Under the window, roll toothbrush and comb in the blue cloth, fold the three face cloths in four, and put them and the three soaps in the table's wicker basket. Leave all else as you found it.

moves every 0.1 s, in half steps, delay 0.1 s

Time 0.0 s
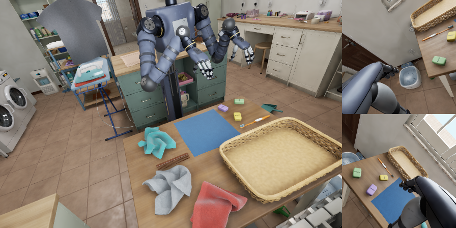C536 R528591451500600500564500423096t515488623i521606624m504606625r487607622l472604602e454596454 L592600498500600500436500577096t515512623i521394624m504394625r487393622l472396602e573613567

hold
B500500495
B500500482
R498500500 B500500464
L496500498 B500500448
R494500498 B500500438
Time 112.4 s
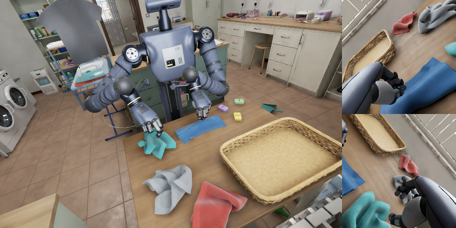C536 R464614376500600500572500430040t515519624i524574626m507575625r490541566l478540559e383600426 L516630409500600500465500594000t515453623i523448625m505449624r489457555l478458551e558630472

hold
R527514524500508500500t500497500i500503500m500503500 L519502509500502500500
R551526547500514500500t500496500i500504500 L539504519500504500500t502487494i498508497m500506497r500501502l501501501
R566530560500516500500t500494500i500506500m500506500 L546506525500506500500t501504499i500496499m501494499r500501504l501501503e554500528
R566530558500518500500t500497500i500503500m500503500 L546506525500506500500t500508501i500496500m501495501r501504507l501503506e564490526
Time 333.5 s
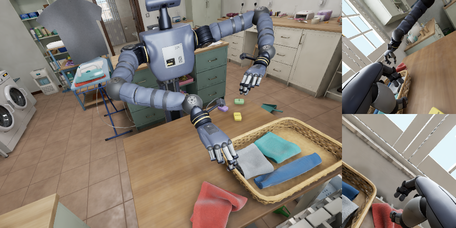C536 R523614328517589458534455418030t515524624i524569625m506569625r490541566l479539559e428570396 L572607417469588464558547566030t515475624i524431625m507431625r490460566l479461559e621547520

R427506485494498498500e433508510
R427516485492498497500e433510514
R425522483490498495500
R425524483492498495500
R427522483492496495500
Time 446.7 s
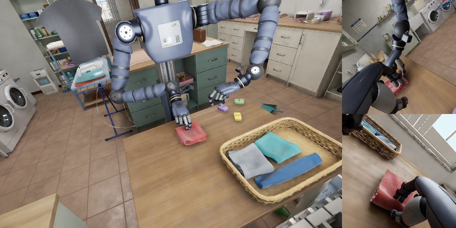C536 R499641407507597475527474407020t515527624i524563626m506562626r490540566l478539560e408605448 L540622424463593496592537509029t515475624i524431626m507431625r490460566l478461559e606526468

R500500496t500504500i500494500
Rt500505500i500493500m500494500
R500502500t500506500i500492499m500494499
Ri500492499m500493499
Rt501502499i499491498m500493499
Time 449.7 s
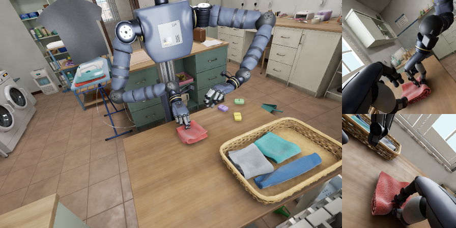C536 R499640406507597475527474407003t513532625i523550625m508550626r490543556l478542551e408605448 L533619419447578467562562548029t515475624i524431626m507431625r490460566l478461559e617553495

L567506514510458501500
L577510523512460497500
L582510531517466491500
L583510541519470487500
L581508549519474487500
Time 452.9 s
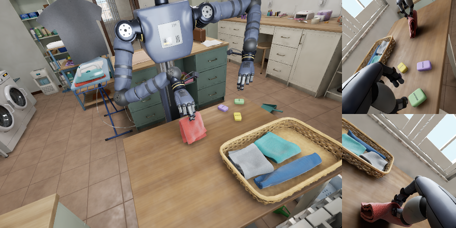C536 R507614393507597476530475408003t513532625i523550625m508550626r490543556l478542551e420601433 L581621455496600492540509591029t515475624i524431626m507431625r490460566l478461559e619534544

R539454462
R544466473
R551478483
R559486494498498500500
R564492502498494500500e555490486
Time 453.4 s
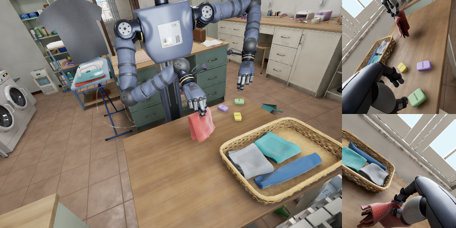C536 R520606386508597477533476409003t514532625i523550625m508550626r490543556l478542551e434598427 L581621455496600492540509591029t515475624i524431626m507431625r490460566l478461559e619534544

R566496506
R566498508
R559500510500498500500
R548500507
R534502506
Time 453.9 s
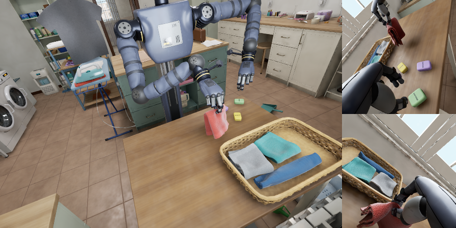C536 R536606388508597477535476410003t514532625i523550625m508550626r490543556l478542551e449596426 L581621455496600492540509591029t515475624i524431626m507431625r490460566l478461559e619534544

R522502503500500498500
R512502501
hold
hold
hold
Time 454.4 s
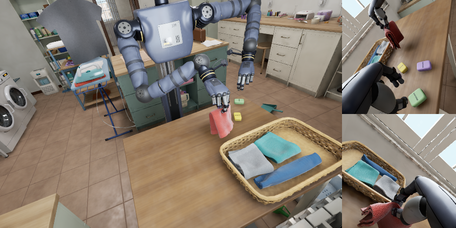C536 R540606389508597477535476410003t514532625i523550625m508550626r490543556l478542551e452596427 L581621455496600492540509591029t515475624i524431626m507431625r490460566l478461559e619534544

hold
hold
R498500500
hold
hold
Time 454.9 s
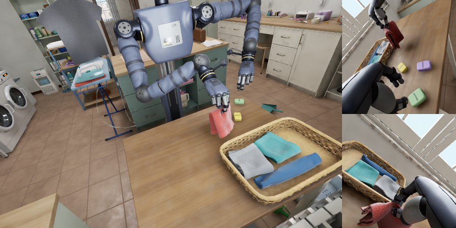C536 R539606389508597477535476410003t514532625i523550625m508550626r490543556l478542551e451596427 L581621455496600492540509591029t515475624i524431626m507431625r490460566l478461559e619534544

hold
hold
hold
R498498500e500500494 L500498500e500502502
Re503506492 Le500504504
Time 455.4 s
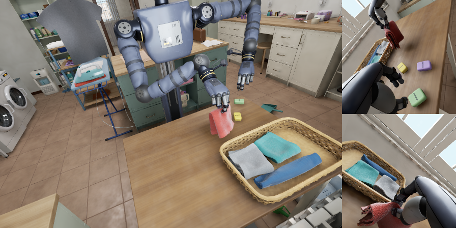C536 R539606389508597477535476410003t514532625i523550625m508550626r490543556l478542551e451596426 L581620455496600492540509591029t515475624i524431626m507431625r490460566l478461559e619534544

R500498500e507512492 Le498506504
Re510516493 Le498508506
Re511520491 L500498500e497510508
Re513522491 Le495512510
Re513524489 Le495514510
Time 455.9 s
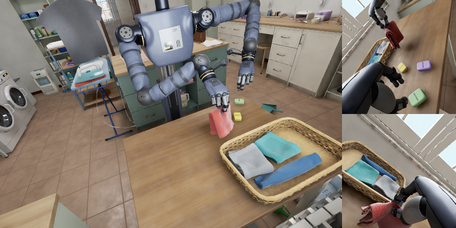C536 R539606389509597477535475410003t514532625i523550625m508550626r490543556l478542551e454601424 L581620455496600492540509591029t515475624i524431626m507431625r490460566l478461559e618537546

Re515524487 Le493514510
R500498500e517526487 Le493516512
Re517526489 Le493518512
Re517524489 Le493520512
Re517522489 Le491520511
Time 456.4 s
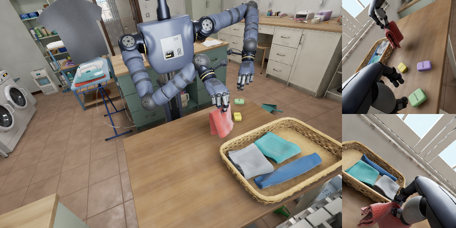C536 R539606389509597477535475410003t514532625i523550625m508550626r490543556l478542551e458608421 L581620455496600492540509591029t515475624i524431626m507431625r490460566l478461559e616541549

Re517522489 Le491520511
Re517520489 Le491522511
R500500500e515518489 Le493522510
Re513516491 L500502500e493520508
Re510514493 Le495516508
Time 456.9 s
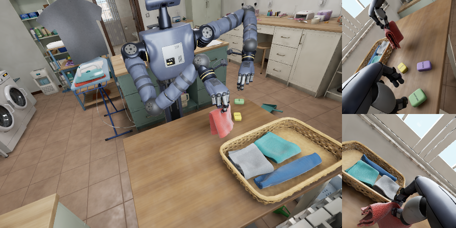C536 R539606389508597477535476410003t514532625i523550625m508550626r490543556l478542551e462613418 L581620455496600492540509591029t515475624i524431626m507431625r490460566l478461559e614546552

R500500500e508510495 Le496514506
Re504508496
R498502500
hold
hold
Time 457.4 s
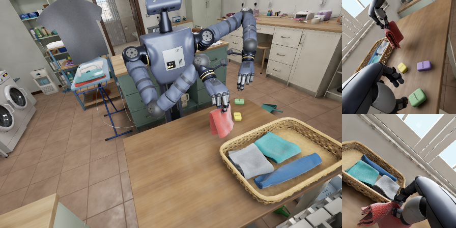C536 R539606389508597477535476410003t514532625i523550625m508550626r490543556l478542551e463615417 L581620455496600492540509591029t515475624i524431626m507431625r490460566l478461559e613549553

hold
R512500501
R526498504500500498500e514486493
R544496507500498496500e515468481
R556498508498498496500e518456477
R567498510496498496500e529450482
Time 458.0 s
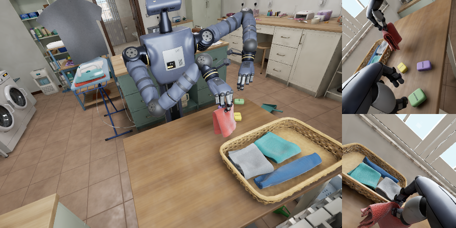C536 R546606390510597477535475410003t514532625i523550625m508550626r490543556l478542551e466609414 L581620455496600492540509591029t515475624i524431626m507431625r490460566l478461559e613549553

R575500515496498496500e537448486
R577502515498498496500e541444491
R573504513498498496500e542446497
R568508508496498496500e536448498
R562514504496498494500e530452498
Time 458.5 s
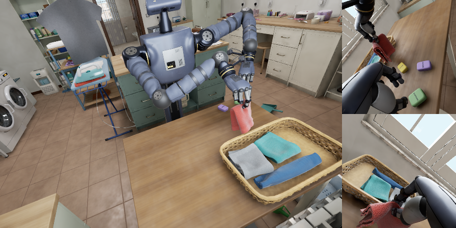C536 R566607393513596475536472411003t514532625i523550625m508550626r490543556l478542551e477594412 L581620455496600492540509591029t515475624i524431626m507431625r490460566l478461559e613549553

R549520491496498494500e522460497
R538524476e512472499
R531528456498498496500e506470494
R526532440496500494500e503470492
R522528435496500494500e505464492
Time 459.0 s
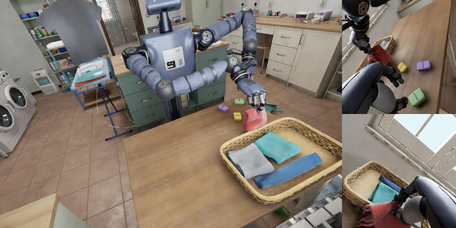C536 R578613386517595472535468412003t514532625i523550626m508550626r490543556l478542551e481585412 L581620455496600492540509591029t515475624i524431626m507431625r490460566l478461559e613549553

R520522437e508462497
R520518441496500496500e514470503
R517518449496500494500
R510514469
R503506488
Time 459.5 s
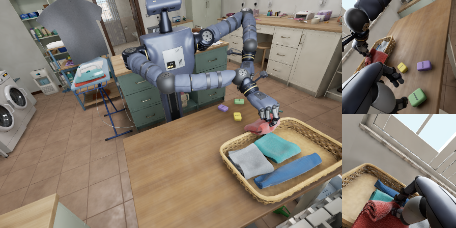C536 R583619371520593470534464413003t514532625i523550626m508550626r490543556l478542551e484580413 L581620455496600492540509591029t515475624i524431626m507431625r490460566l478461559e613549553

hold
hold
hold
R505504480504500496500
R510510463510498495500
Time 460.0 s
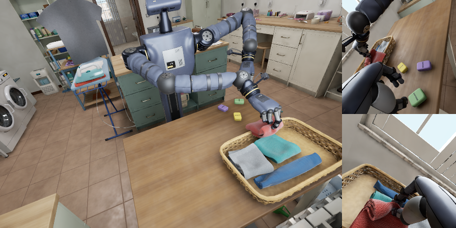C536 R584619370521593470534464413003t514532625i523550626m508550626r490543556l478542551e484580413 L581620455496600492540509591029t515475624i524431626m507431625r490460566l478461559e613549553

R511514455514496493500
R511516457515496491500
R508516464511496491500
R508518472507498492500
R503520480504500496500
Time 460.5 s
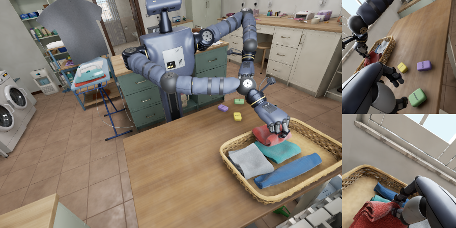C536 R587623360528594482534472410003t514532625i523550626m508550626r490543556l478542551e488581416 L581620455496600492540509591029t515475624i524431626m507431625r490460566l478461559e613549553

R503518488
R500512494
hold
R500500500
hold
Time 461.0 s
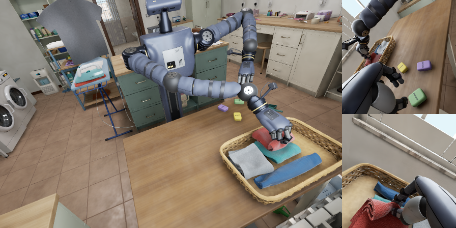C536 R588627357529594483534473410003t514532625i523550625m508550626r490543556l478542551e490582418 L581620455496600492540509591029t515475624i524431626m507431625r490460566l478461559e613549553

hold
hold
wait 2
R502498500
hold
R500500500
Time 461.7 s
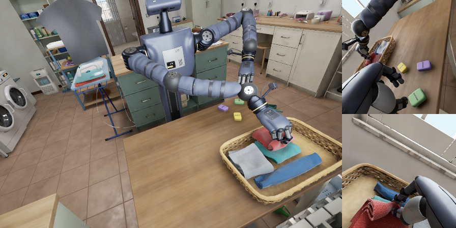C536 R588626358529594483534473410003t514532625i523550625m508550626r490543556l478542551e491582419 L581620455496600492540509591029t515475624i524431626m507431625r490460566l478461559e613549553

hold
hold
hold
R500500504 B501500500
R497500508 B504500500
R495500512 B507500501
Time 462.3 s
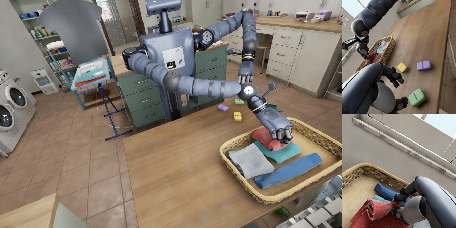C536 R588626358529594483534473410003t514532625i523550625m508550626r490543556l478542551e490582417 L581620455496600492540509591029t515475624i524431626m507431625r490460566l478461559e613549552

R493502516 B510500501
R491500519 B512500500
R490500523 B513500500
R490500527e479498483 B514500500
R490500529e479500485 B515500500
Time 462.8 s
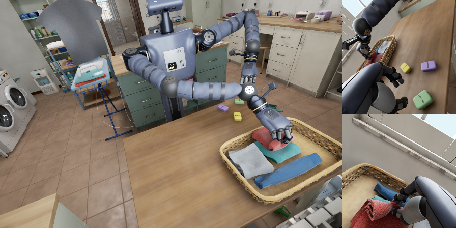C536 R588627358529594483534473410003t514532625i523550625m508550626r490543556l478542551e487584407 L583620449496600492540509591029t515475624i524431626m507431625r490460566l478461559e616549546

R488498525 B515500500
R490502523 B513500500
R491500521 B512500500
R493498522 B510500500
R495498514 B508500500
